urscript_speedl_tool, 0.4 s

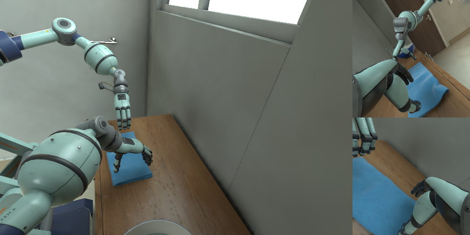R -102 489 443, 1 100 0, 84 -1 55, 91, tips 15 -6 125, 21 100 125, 4 100 125, -13 101 122. L -190 471 644, 9 95 -29, -35 30 89, 50, tips 15 -14 124, 21 -79 125, 4 -79 125, -13 -80 122. Camera 548, 6 53 84, 99 -11 0

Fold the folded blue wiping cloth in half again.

speedl(in_tool([0.001, 0.016, -0.014, 0.01, 0.00, -0.70]), a=5) # right
rq_move(12) # right
set_thumb([0.000, 0.000, 0.000]) # right
set_index([0.000, 0.000, 0.000]) # right
set_middle([0.000, 0.000, 0.000]) # right
set_ring([0.000, 0.000, 0.000]) # right
speedl(in_tool([0.072, -0.013, -0.017, -0.58, -0.04, -0.10]), a=5) # left
rq_move(121) # left
set_thumb([0.000, 0.000, 0.000]) # left
set_index([0.000, 0.000, 0.000]) # left
set_middle([0.000, 0.000, 0.000]) # left
set_ring([0.000, 0.000, 0.000]) # left
